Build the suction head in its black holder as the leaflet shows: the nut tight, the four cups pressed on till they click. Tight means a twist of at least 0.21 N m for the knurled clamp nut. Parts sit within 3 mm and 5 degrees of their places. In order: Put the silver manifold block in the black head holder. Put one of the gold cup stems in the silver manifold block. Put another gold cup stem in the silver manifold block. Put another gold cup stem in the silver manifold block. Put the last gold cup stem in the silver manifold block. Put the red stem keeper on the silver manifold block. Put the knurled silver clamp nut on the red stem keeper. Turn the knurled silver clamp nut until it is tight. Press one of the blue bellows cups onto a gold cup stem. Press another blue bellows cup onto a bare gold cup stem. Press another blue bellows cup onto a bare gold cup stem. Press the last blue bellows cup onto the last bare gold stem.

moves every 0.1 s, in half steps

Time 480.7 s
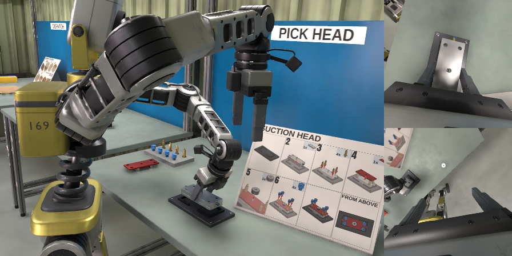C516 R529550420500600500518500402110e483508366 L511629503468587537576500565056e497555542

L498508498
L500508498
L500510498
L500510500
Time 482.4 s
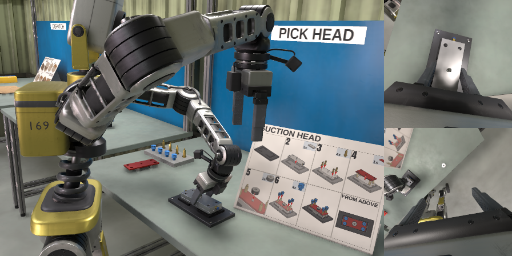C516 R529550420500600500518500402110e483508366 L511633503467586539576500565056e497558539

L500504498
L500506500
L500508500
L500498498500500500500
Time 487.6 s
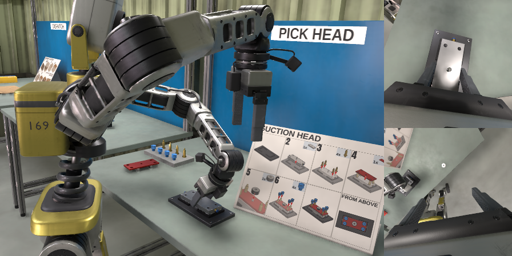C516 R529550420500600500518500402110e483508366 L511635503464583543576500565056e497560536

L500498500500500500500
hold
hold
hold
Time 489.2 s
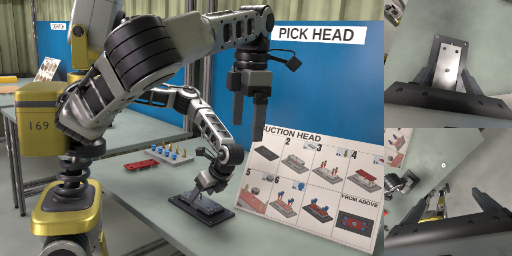C516 R529550420500600500518500402110e483508366 L511628504464583543576500565068e497557538

L489422535496506498500e498428554
L481444565494510496500e486434577
L476472586492512493500e473458600
L473492598490512493500e458474609
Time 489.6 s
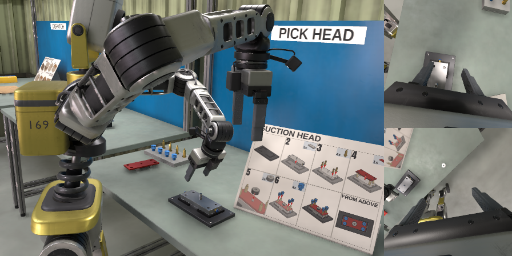C516 R529550420500600500518500402110e483507366 L506618518471587541581499559068e495544554

L470500602490514495500e448480606
L471502600490514495500e438480604
L471504600488514495460e429484597
L473502600488514493500
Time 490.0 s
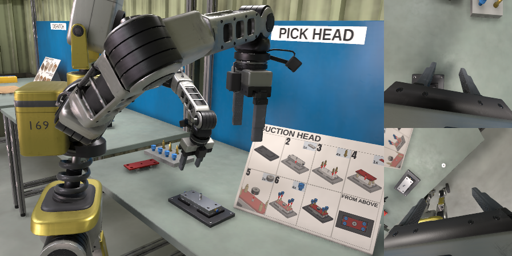C516 R529550420500600500518500402110e483508366 L500619540479591536587500550041e482540576

L471500600490514493500
L471500598490514495500
L471502598490512495500
L471502600488512495500
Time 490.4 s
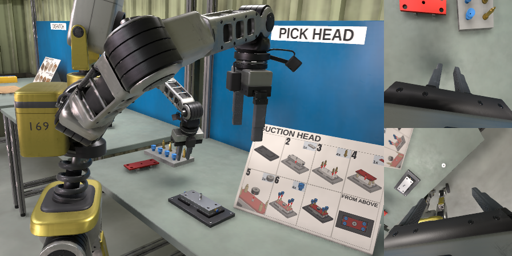C516 R529550420500600500518500402110e483508366 L494619561487594530591500541028e460539593

L471502600488514495500
L471502600490514495500
L471500598490514495500
L471500600488514497500
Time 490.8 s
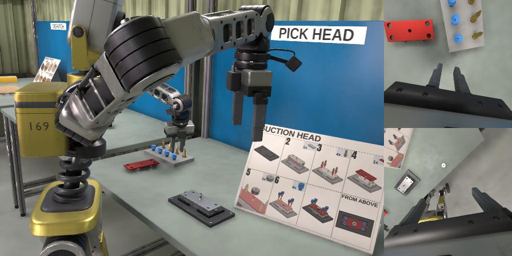C516 R529550420500600500518500402110e483508366 L488619580492597524594500533028e434542602

L471500600488514497500
L471502600488514497500
L471502598488516497500
L469500598488516497500
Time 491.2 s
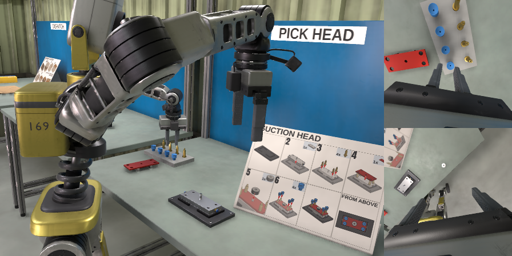C516 R529550420500600500518500402110e483508366 L481619604497599514598500521028e415546602

L469500598490514497500
L471502598490514497500
L471502598488514499500
L471500598488514499500
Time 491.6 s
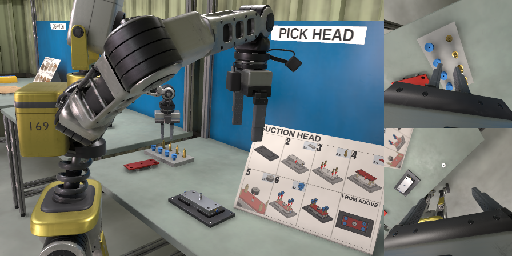C516 R529550420500600500518500402110e483508366 L475619622499600506599500513028e408547601

L471502592490514499500
L477510570492512499500
L487516545496508500500
L494512522
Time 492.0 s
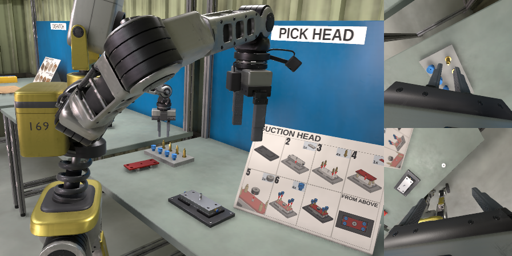C516 R529550420500600500518500402110e483508366 L471622638500600500600500504028e412546601

hold
L500500500500500500500
hold
hold
L500516500
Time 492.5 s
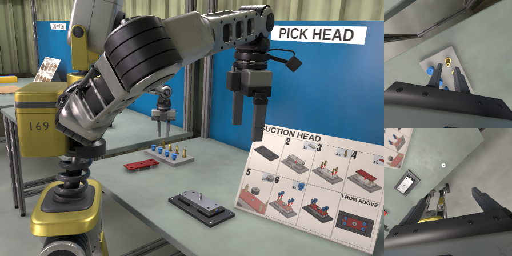C516 R529550420500600500518500402110e483508366 L471622639500600500600500504028e412546601

L500530498
L502538500
L502540500
L500538500
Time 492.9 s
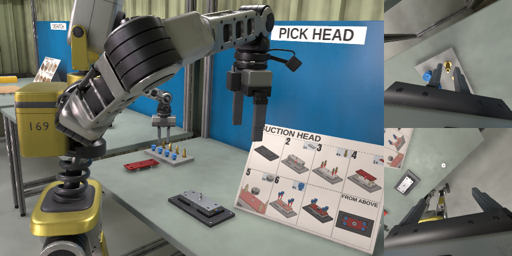C516 R529550420500600500518500402110e483508366 L471629638500600500600500504028e415546602

L500532500
L500518500
hold
hold
L500500500500500500472
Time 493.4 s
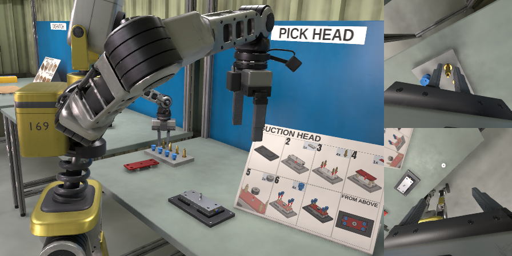C516 R529550420500600500518500402110e483508366 L471633638500600500600500504028e417547602

L500500500
hold
hold
hold
hold
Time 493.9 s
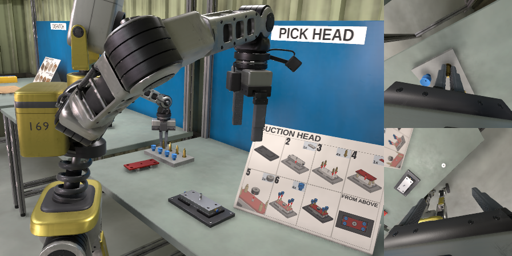C516 R529550420500600500518500402110e483508366 L471633638500600500600500504010e417547602

L500476500
L500450498
L505424486
L510414471
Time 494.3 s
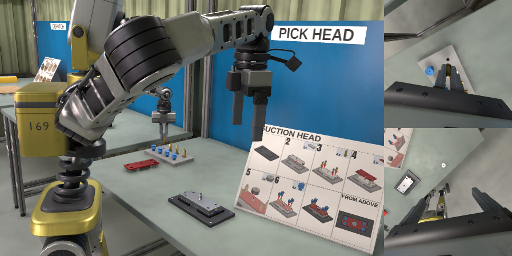C516 R529550420500600500518500402110e483508366 L471624637500600500600500504010e412546601

L522434443
L532464418500502500500
L537486402500504502500
L538496396
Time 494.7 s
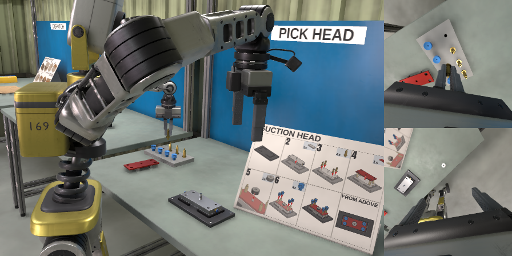C516 R529550420500600500518500402110e483508366 L478614619500600501600500503010e409546601

L538500396498502500500
L538500398
L538500396498504500500
L538500396
